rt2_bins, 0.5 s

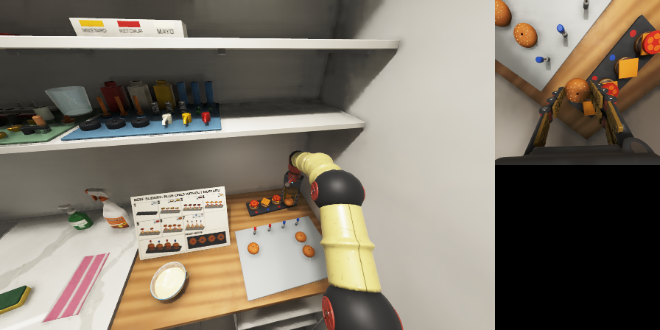R 725 -80 98, -1 0 -100, 59 81 -1, 55. Base. Camera 68 187 807, 82 -3 -57, -4 -100 0

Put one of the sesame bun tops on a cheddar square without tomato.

0 187 117 119 128 128 128 155 128 128 128
